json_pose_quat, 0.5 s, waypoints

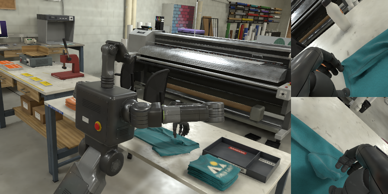R 446 -152 80, 0 0 -100, 100 0 0, 37, tips 15 21 124, 21 73 125, 4 73 125, -13 73 122, -27 75 109. L 467 152 70, 17 0 -98, -98 -1 -17, 35, tips 15 -22 124, 21 -72 125, 4 -72 125, -13 -72 121, -28 -75 110. Base. Camera -770 -941 778, 71 63 -31, 68 -74 6
{"right": {"position": [0.446, -0.152, 0.080], "rotation": [0.001, -0.707, -0.708, 0.000], "gripper": 0.037, "thumb": [0.015, 0.021, 0.124], "index": [0.021, 0.073, 0.125], "middle": [0.004, 0.073, 0.125], "ring": [-0.013, 0.073, 0.122], "little": [-0.027, 0.075, 0.109]}, "left": {"position": [0.467, 0.152, 0.070], "rotation": [0.061, -0.708, 0.701, -0.062], "gripper": 0.035, "thumb": [0.015, -0.022, 0.124], "index": [0.021, -0.072, 0.125], "middle": [0.004, -0.072, 0.125], "ring": [-0.013, -0.072, 0.121], "little": [-0.028, -0.075, 0.110]}, "base": [0.000, 0.000, 0.000]}

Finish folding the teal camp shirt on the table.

{"right": {"position": [0.424, -0.145, 0.083], "rotation": [-0.001, -0.707, -0.708, -0.001], "little": [-0.027, 0.076, 0.109]}, "left": {"position": [0.470, 0.155, 0.081], "rotation": [0.001, -0.710, 0.704, -0.001], "ring": [-0.013, -0.073, 0.121], "little": [-0.028, -0.075, 0.109]}}
